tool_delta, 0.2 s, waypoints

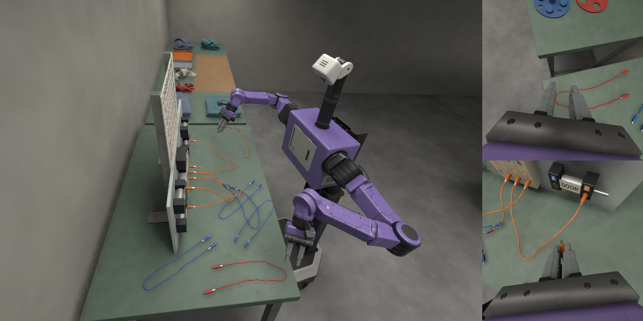R -57 794 1243, -42 83 -38, -67 0 74, 10. L 243 790 439, -14 85 -51, -97 0 26, 28. Base. Camera 954, 5 64 77, 100 -8 0

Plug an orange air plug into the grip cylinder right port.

R548516486483506523490 L500500500 B500500500
